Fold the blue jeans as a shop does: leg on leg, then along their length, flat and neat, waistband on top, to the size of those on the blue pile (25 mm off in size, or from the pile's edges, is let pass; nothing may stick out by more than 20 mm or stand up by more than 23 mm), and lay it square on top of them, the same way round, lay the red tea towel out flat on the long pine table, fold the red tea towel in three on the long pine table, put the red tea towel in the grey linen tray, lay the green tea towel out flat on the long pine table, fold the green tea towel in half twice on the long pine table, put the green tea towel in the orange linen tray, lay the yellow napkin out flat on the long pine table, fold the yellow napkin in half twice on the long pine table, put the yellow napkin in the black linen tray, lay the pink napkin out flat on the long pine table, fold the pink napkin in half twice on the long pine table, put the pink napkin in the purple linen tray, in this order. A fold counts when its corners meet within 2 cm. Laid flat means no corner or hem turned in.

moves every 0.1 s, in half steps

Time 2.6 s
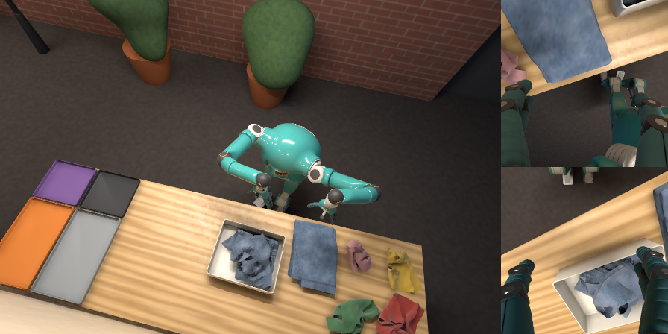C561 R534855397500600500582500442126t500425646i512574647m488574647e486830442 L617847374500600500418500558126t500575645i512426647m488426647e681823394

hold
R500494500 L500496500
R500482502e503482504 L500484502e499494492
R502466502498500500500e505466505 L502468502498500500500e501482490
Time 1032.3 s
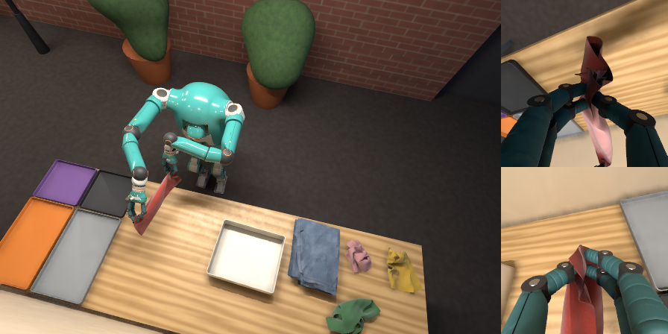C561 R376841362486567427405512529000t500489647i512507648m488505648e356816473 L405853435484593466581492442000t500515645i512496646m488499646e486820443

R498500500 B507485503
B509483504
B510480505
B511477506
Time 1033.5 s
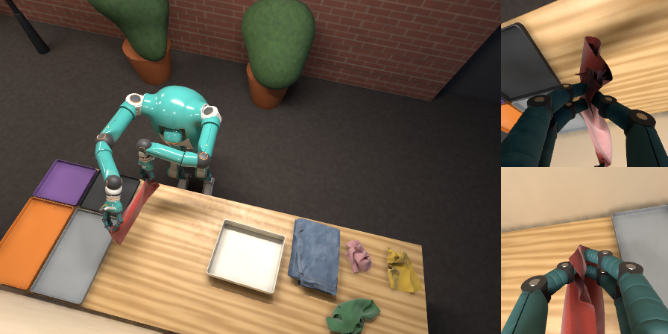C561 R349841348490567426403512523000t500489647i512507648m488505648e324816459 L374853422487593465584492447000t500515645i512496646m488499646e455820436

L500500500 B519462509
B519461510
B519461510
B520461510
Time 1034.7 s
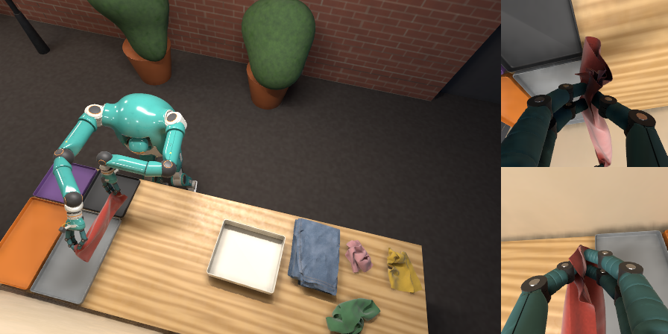C561 R313841326497567426402512515000t500489647i512507648m488505648e279816433 L332853402490593464588492454000t500515645i512496646m488499646e411820423

B516468508
B515470507
B514472507
B513475506
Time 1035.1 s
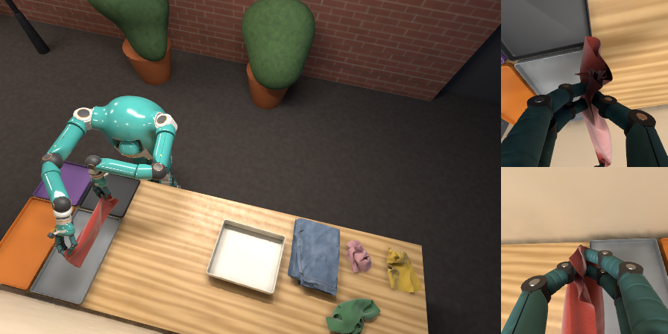C561 R304841320498567426402512513000t500489647i512507648m488505648e267816426 L321853396490593464589492456000t500515645i512496646m488499646e400820418

B511477506
B510479505
B509481505
B508484504
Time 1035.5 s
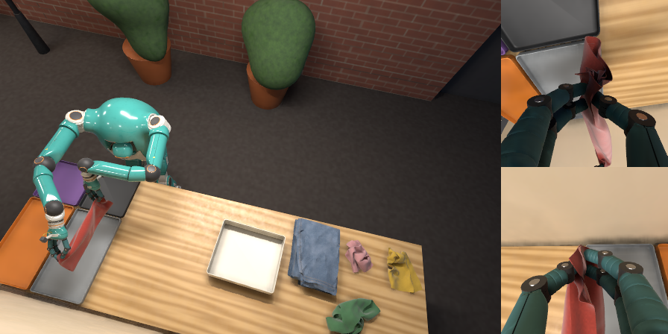C561 R298841315500567426401512511000t500489647i512507648m488505648e259816421 L314853392491593464590492457000t500515645i512496646m488499646e392820415

B506487503
B505491502
B503494502
B502496501
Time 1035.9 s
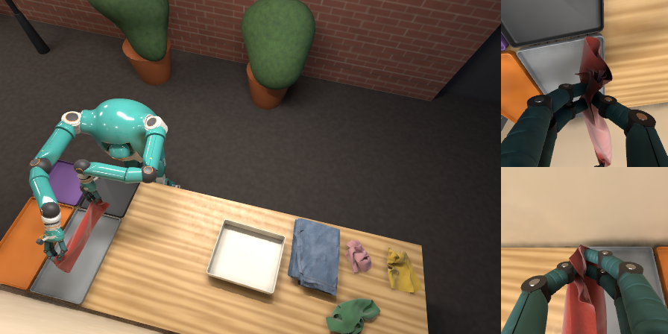C561 R296841313500567426401512511000t500489647i512507648m488505648e255816418 L311853390491593464590492458000t500515645i512496646m488499646e388820414

hold
hold
hold
hold
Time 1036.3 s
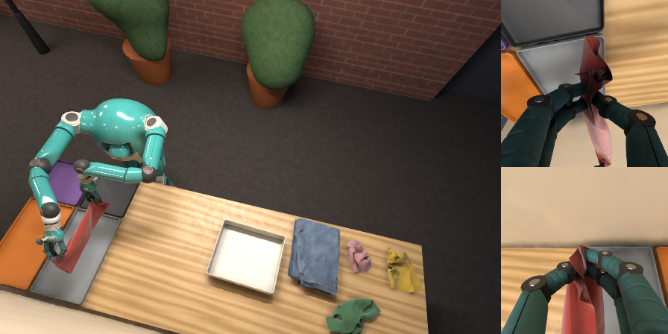C561 R296841313500567426401512511000t500489647i512507648m488505648e255816418 L311853390491593464590492458000t500515645i512496646m488499646e388820413

hold
hold
hold
hold
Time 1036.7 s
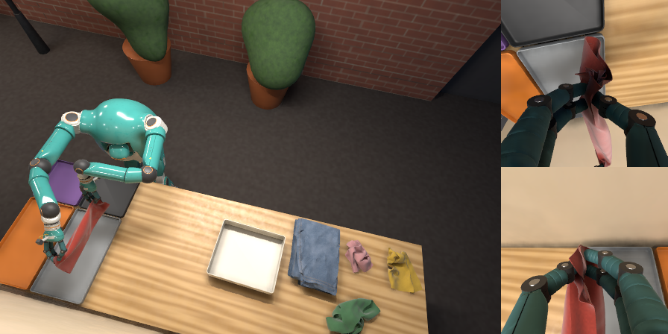C561 R296841313500567426401512511000t500489647i512507648m488505648e255816418 L311853390491593464590492458000t500515645i512496646m488499646e388820413

hold
E500499
E496485
E489460
E482434
E479424
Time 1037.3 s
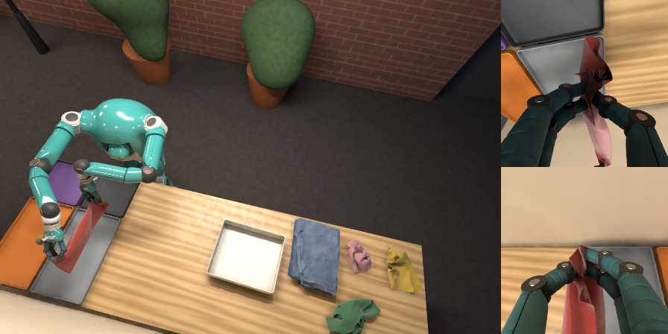C561 R296841313500567426401512511000t500489647i512507648m488505648e255816418 L311853390491593464590492458000t500515645i512496646m488499646e388820413

E482437
hold
hold
hold
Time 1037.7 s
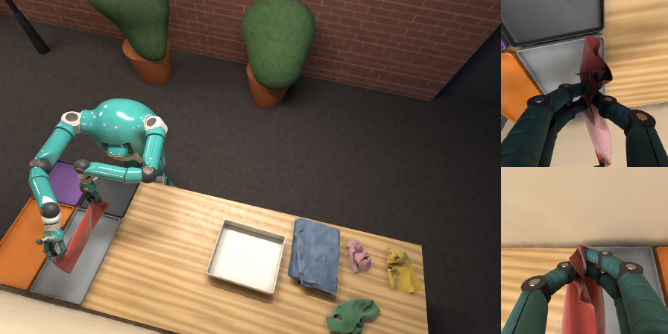C561 R296841313500567426401512511000t500489647i512507648m488505648e255816418 L311853390491593464590492458000t500515645i512496646m488499646e388820413

hold
hold
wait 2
R500510498 L500508500
R499534496502500500500e492524489 L500526498502500500500e498530488
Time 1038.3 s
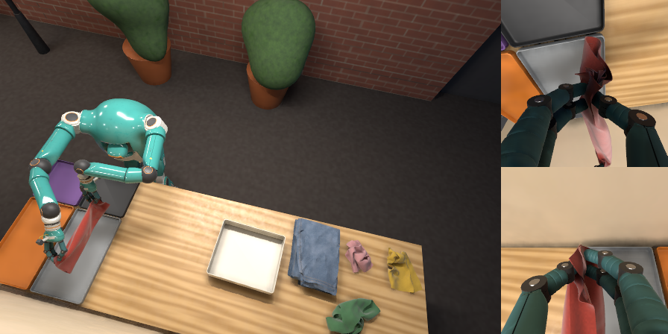C561 R296843313500567426401512511000t500489647i512507648m488505648e255816418 L311854390491593464590492458000t500515645i512496646m488499646e388820413

R499556496504500499500e481544480 L500546498504500499500e495558476
R500566498e475556477 L500558498e494572471
R500544498e475548481 L500546498e495562476
R500532502e480542485 L500538502e495554480
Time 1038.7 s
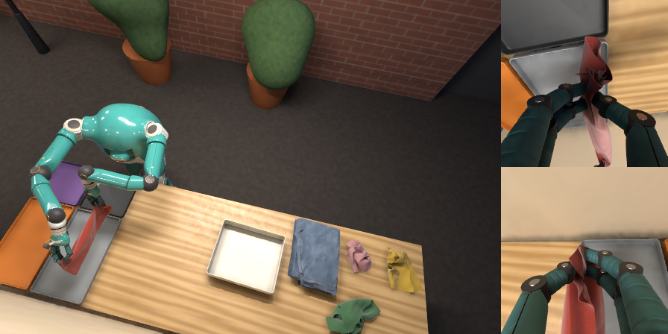C561 R295857312500568427401512511000t500489647i512507647m488505648e250827414 L311867389491594466590493458000t500515645i512496646m488499646e387834408

R500532502e484544486 L501536504e494552483
R500528502e486542488 L500532502e494548485
R500528500498500500500e486542490 L500532500e494546487
R500524502e489542491 L500530500498500500500e492546487
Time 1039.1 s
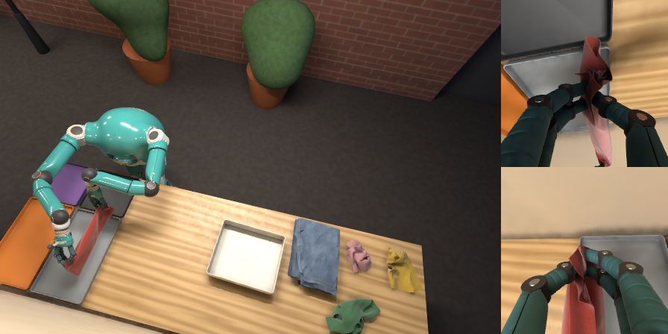C561 R296863313500568426401512511000t500489647i512507647m488505648e247837411 L311874390491593465590493458000t500515645i512496646m488499646e386845405

R500516502498500500500e493538491 L498522502e490542489
R500502502498500500500e495520497 L500508502498500500500e491522493
R500492502e498504500 L500498502
hold
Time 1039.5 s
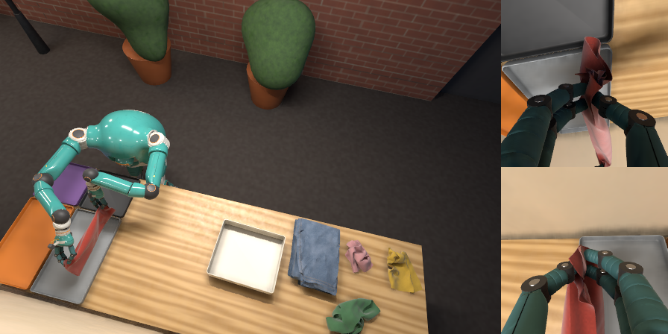C561 R296863313500567425401512511000t500489647i512507647m488505648e246842410 L311875390491593464590492458000t500515645i512496646m488499646e385850403

hold
hold
hold
hold
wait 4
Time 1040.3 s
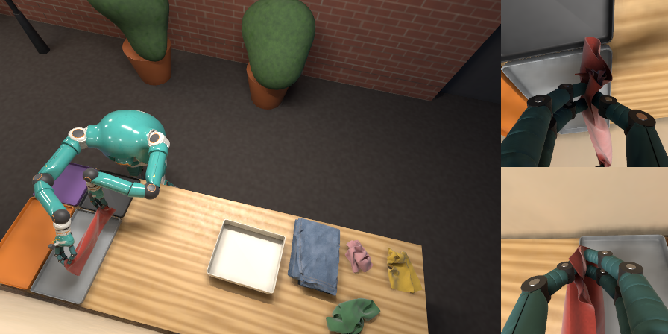C561 R296864313500567426401512511000t500489647i512507647m488505648e246842410 L311876390491593464590493458000t500515645i512496646m488499646e385850404

R495504493 L497500492
R489506481498500500500 L494502483504498497500e496488501
R486506470 L490502471508498497500e496474501
R482506460496500501500 L487500463510498499500e494468501
